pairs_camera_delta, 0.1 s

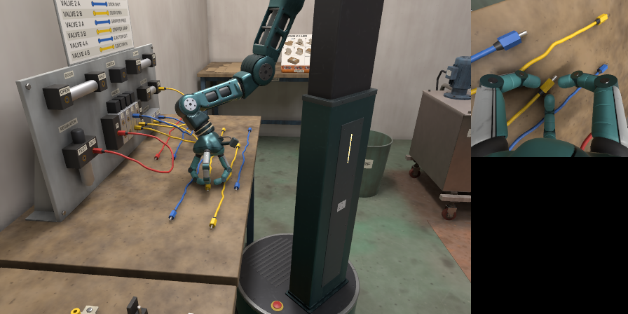R -80 83 966, 0 99 -14, -89 -7 -46, 32, tips 0 -25 137, 21 12 137, -21 12 136. Base. Camera 1290, -2 -91 -42

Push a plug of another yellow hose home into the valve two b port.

position x=-1 y=+1 z=+2 rotation rx=-6.1 ry=-1.3 rz=-0.5 grip=-1 thumb thumb_x=+0 thumb_y=+0 thumb_z=+1 index index_x=+0 index_y=+0 index_z=+0 middle middle_x=+0 middle_y=+0 middle_z=+0
